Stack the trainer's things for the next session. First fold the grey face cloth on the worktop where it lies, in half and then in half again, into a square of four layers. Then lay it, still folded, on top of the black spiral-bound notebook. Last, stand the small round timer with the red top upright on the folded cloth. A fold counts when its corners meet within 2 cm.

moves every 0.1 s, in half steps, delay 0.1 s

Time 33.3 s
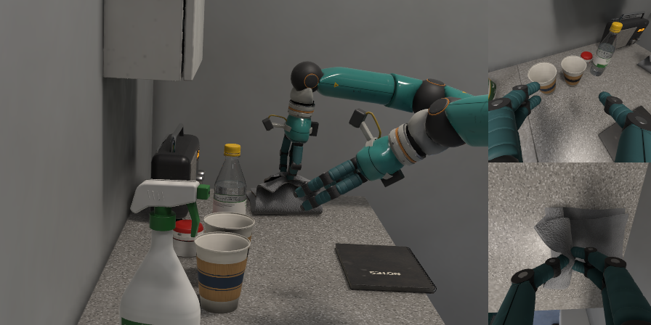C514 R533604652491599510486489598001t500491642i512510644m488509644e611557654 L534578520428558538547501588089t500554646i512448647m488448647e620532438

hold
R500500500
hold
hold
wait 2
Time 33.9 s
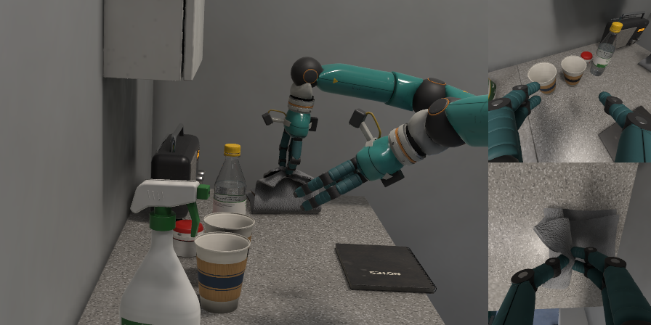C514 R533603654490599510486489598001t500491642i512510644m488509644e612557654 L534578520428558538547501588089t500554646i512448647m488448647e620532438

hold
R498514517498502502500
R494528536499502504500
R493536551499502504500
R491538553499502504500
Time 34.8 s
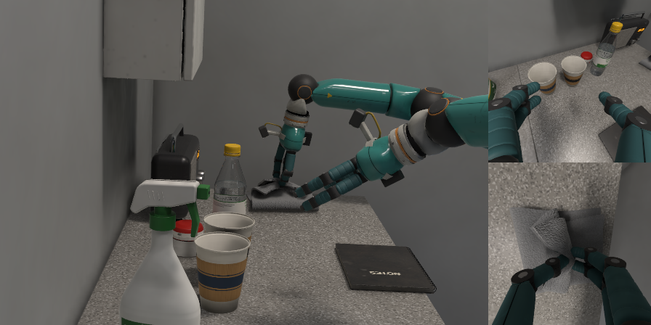C514 R530615670485598509490489599001t500491642i512510644m488509644e613562657 L534578520428558538547500588089t500554646i512448647m488448647e620532438

R496514519
hold
hold
hold
R501500506
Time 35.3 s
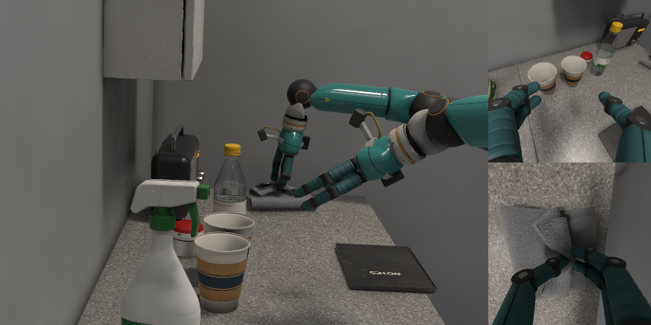C514 R529617673484598509490490599001t500491642i512510644m488509644e612564657 L534578520428558538547500588089t500554646i512448647m488448647e620532438

R500500510
R499500513
R498500511
R499500506t500515492i500488495m500488495
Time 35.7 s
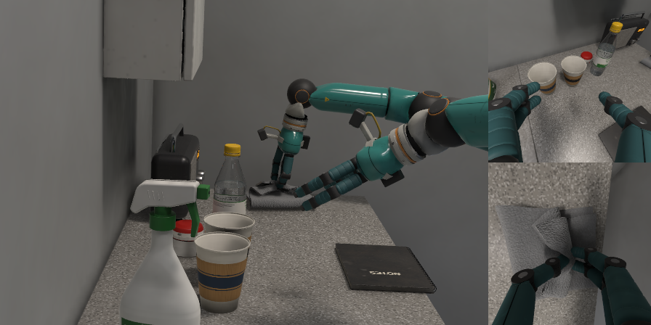C514 R529617675484598509490490599001t500491642i512510644m488509644e612565657 L534578520428558538547501588089t500554646i512448647m488448647e620532438

Rt500499500i500501500m500502500
Rt500488503i500511502m500511502
Rt500486503i500512502m500513502
Rt500486503i500512502m500512502
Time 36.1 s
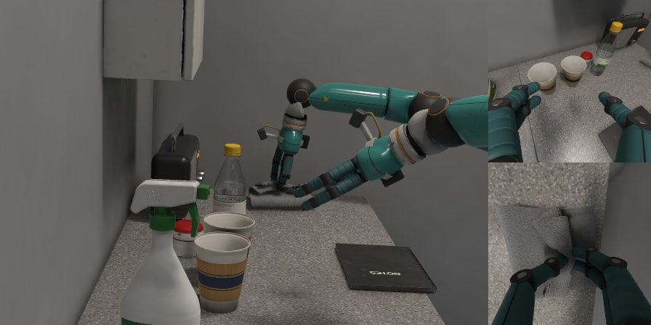C514 R529617676484598509490490599007t500488643i512513645m488512645e612565657 L534578520428558538547501588089t500554646i512448647m488448647e620532438

Rt500494501i500505501m500505501
Rt500499501
R500496500t500499500i500502500m500502500
R500476500
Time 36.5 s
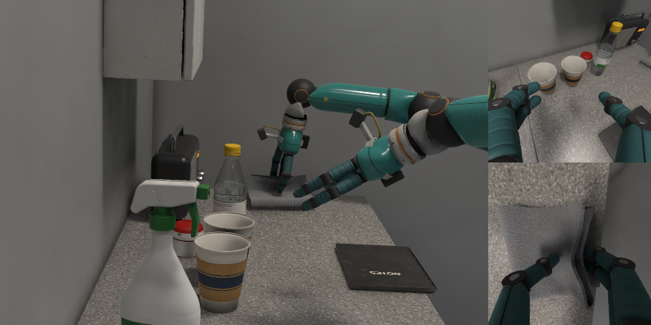C514 R529617676484598509490490599029t500476645i512523647m488522646e612565657 L534578520428558538547500588089t500554646i512448647m488448647e620532438

R499454496i500501500
R502438473503500495500
R506432445508502490500
R509442422511502487500
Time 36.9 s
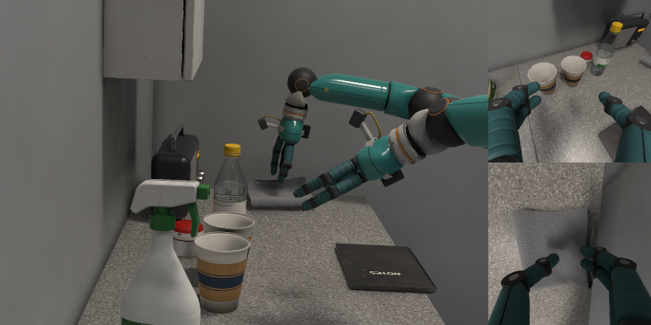C514 R530609674485598509490489599032t500475645i512524647m488524646e611561655 L534578520428558538547501588089t500554646i512448647m488448647e620532438

R511456413513500485500t500499500i500501500m500501500e485468471
R510468424511500485500e484472467
R507476441508500490500t500499500
R505490468505500493500
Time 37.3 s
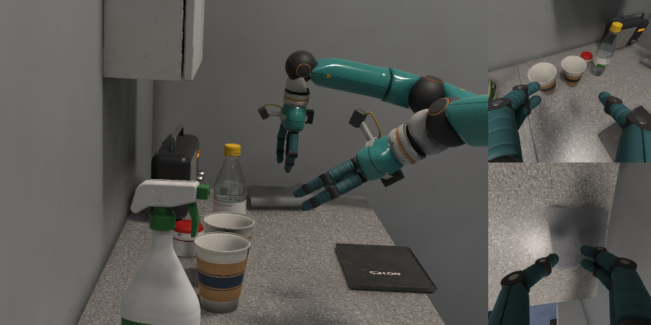C514 R532598657495598518490482598033t500475645i512524647m488525646e608554649 L534578520428558538547501588089t500554646i512448647m488448647e620531439

hold
hold
hold
R496522501
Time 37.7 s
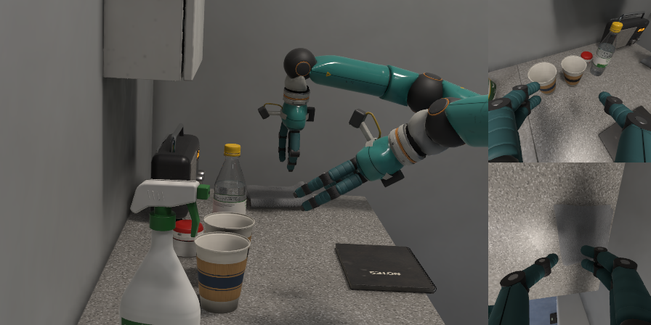C514 R532597653498598520489480597034t500474645i512525647m488525646e607553647 L534578520428558538547501588089t500554646i512448647m488448647e620532438

R495546503
R491564506500498500500
R491570506
R493572504498498500500
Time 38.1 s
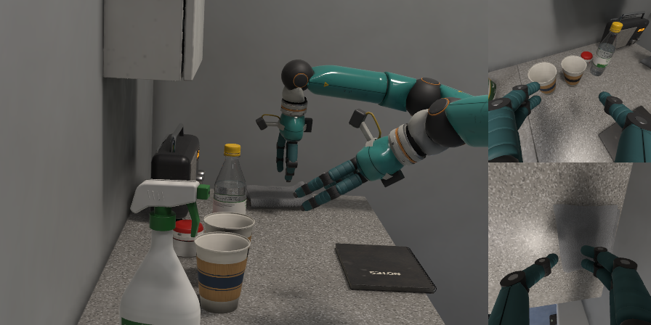C514 R531605654498598520489480597034t500474645i512525647m488525646e606557648 L534578520428558538547500588089t500554646i512448647m488448647e620532438

R495568503
R498554500
R500538500
R500520500
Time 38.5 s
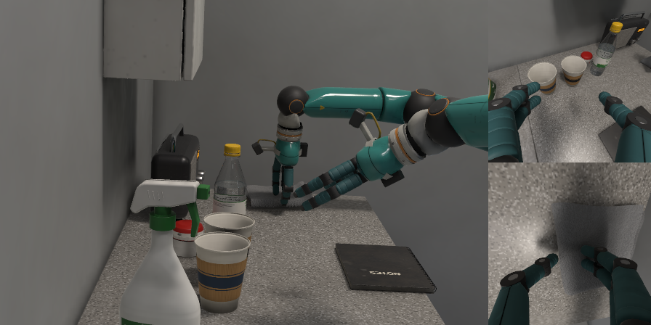C514 R530619655498598519488481597034t500474645i512525647m488525646e606563649 L534578520428558538547500588089t500554646i512448647m488448647e620532438

hold
hold
hold
R500504502
hold
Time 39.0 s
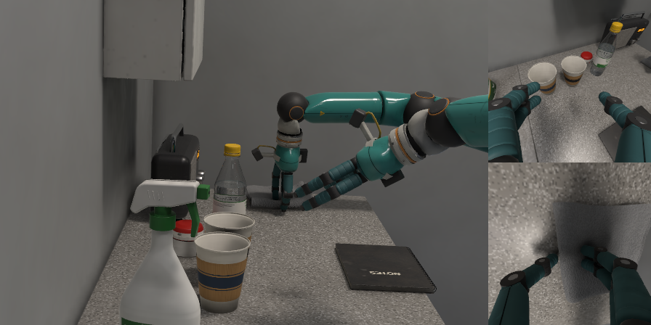C514 R530622655497598519488481597033t500474645i512525646m488525646e606564650 L534578520428558538547500588089t500554646i512448647m488448647e620532438

R500504502i500501500m500500501
R500504500
hold
R500504502
hold
Ri500501501
Rt500504500i500497501m500495500
Rt500505500i500496501m500494500
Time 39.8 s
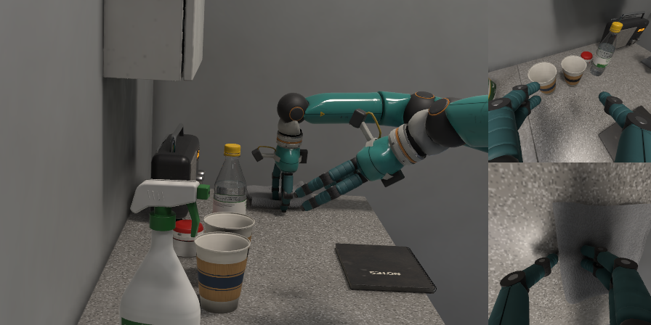C514 R530622655497598519488480597033t500474645i512525646m488524647e606564650 L534578520428558538547500588089t500554646i512448647m488448647e620532438

R500506500t500505500i500495500
Rt500505500i500494500m500494500
Rt500506498i500494498m500494498
R500506498t500518493i500485495m500484495
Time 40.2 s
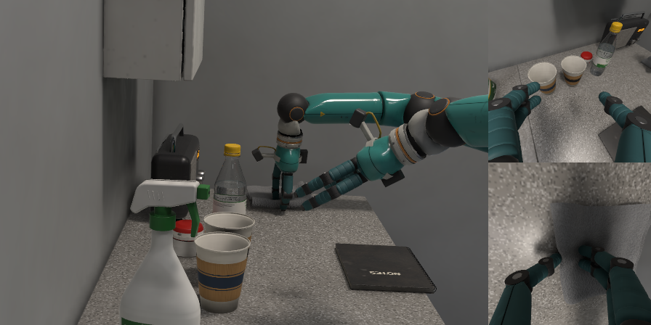C514 R530622655497598520488480597023t500480645i512521647m488521647e606564650 L534578520428558538547501588089t500554646i512448647m488448647e620532438

Rt500528486i500476490m500475490
R500508500t500527485i500476490m500475489
Rt500523487i500480491m500478490
R500506498i500480491m500478490
hold
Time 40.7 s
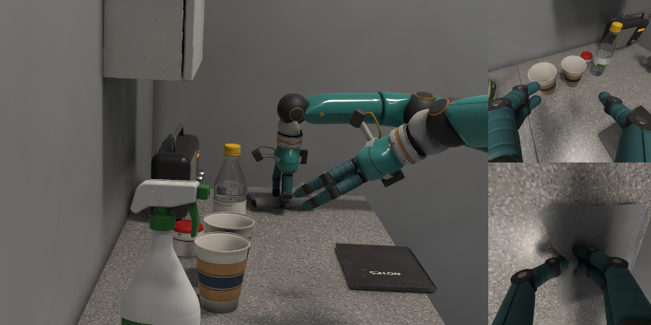C514 R530622655497598520488480597003t500492642i512512644m488513645e606564650 L534578520428558538547500588089t500554646i512448647m488448647e620532438

hold
R506492488496492499500
R510484473491484498500
R517474459487476497500
R524464452487472495500
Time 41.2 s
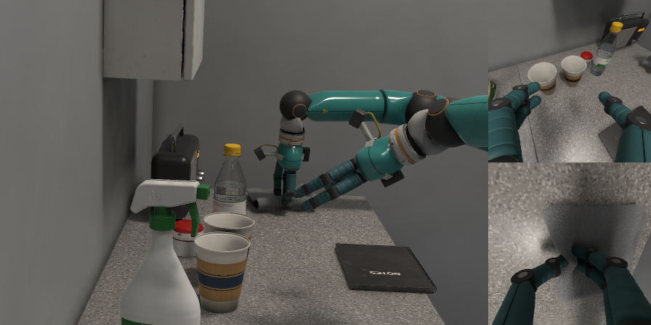C514 R532620651497599515480484597003t500491642i512511644m488512645e607563651 L534578520428558538547500588089t500554646i512448647m488448647e620532438

R532462442491478498500t500523486
R539470436496486499500m500479490
R544478433498492498500
R546486432i500481491
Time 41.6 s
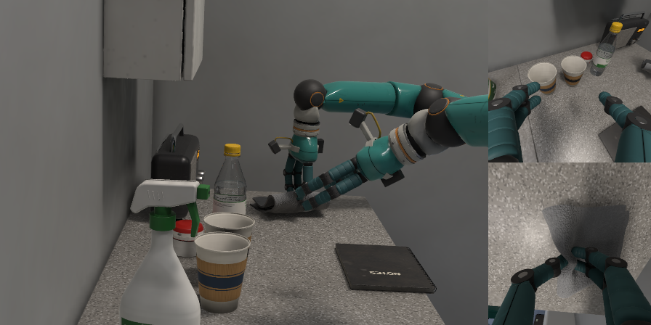C514 R539613638497599510466490593003t500491642i512511644m488511645e611560655 L534578520428558538547500588089t500554646i512448647m488448647e620532438

R549492434500498500500
R551496433
R551498433500502498500
R550500431
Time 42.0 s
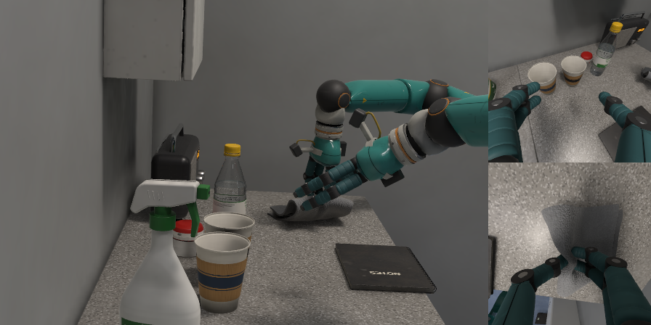C514 R549612624496599510465489593003t500491642i512511644m488511645e614558658 L534578520428558538547500588089t500554646i512448647m488448647e620532438

R550502431498504498500e499486494
R548500432498506500500e496488493
R546498430500510500500e488490484
R543502429500512498500
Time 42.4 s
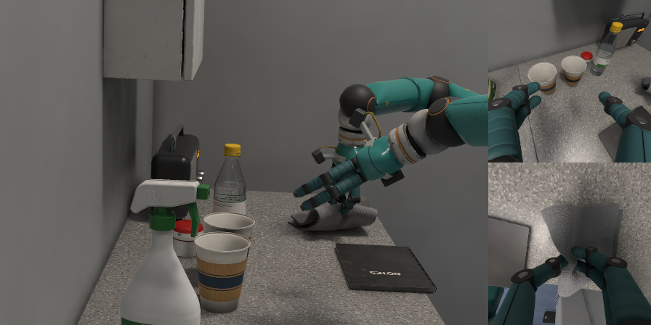C514 R560611609496599510469490594003t500491642i512510644m488511645e614556657 L534578520428558538547501588089t500554646i512448647m488448647e620531438

R539502428500514498500
R536498424500518500500i500481491
R530498424500522498500
R523500427498526498500
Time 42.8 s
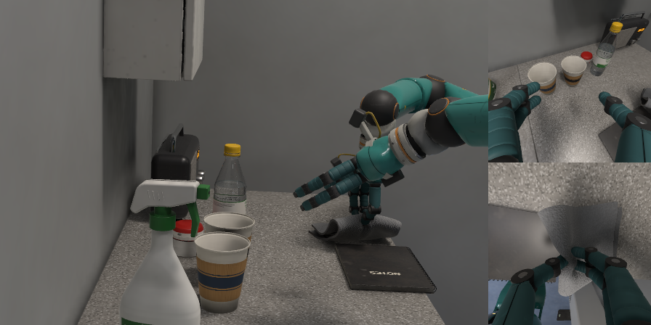C514 R568612593498599510480489597002t500491642i512510644m488511645e610554651 L534578520428558538547501588089t500554646i512448647m488448647e620532438

R515502437498524500500
R511500450500520500500
R506500472500514500500
R502500489m500478490
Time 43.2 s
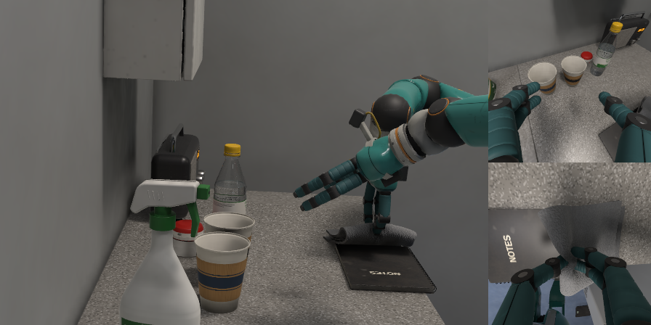C514 R571612580500599510496490599002t500491642i512510644m488512645e603554642 L534578520428558538547501588089t500554646i512448647m488448647e620532438

hold
Ri500481491
hold
R499500496
R497500476t500524486
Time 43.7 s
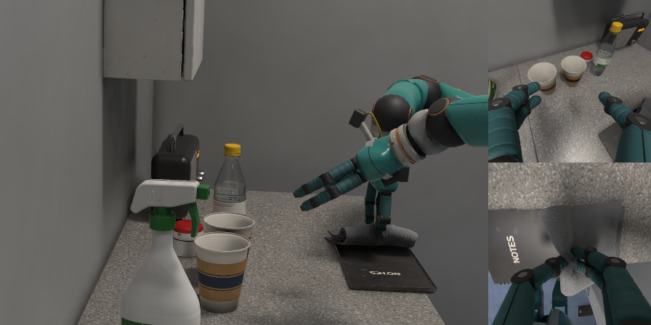C514 R571612580500600510498490599002t500491642i512509644m488511645e603554641 L534578520428558538547501588089t500554646i512448647m488448647e620532438

R496500454
R497500439500502500500e477494452
R496500437m500478489e478492448
R496504435
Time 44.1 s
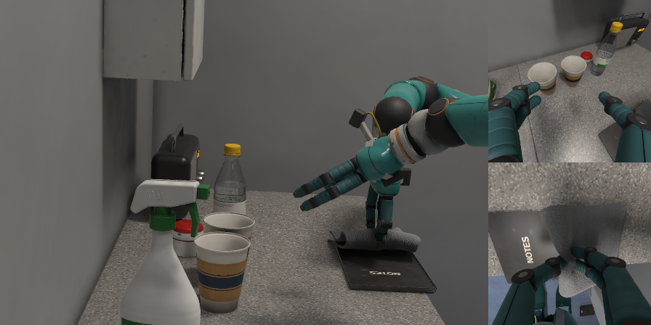C514 R571612571500600510498490599002t500491642i512510644m488511645e599554634 L534578520428558538547501588089t500554646i512448647m488448647e620532438

R498510437500502500500
R499516439
R499522443
R499524451498500500500
